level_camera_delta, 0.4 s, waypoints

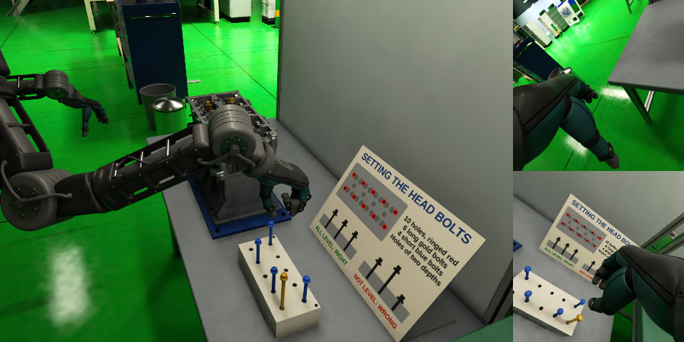R 53 468 593, 0 100 1, 93 0 37, 23, tips 15 28 124, 23 66 125, 6 66 125, -10 40 66. L -594 619 1272, 0 100 0, -31 0 -95, 96, tips 15 12 123, 21 -106 124, 4 -106 125, -13 -107 122. Camera 782, 0 54 84, 100 0 0

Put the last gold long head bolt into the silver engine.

R506580465500500500501t500500500i500500500m500500500r500500500 L500500500500500500500
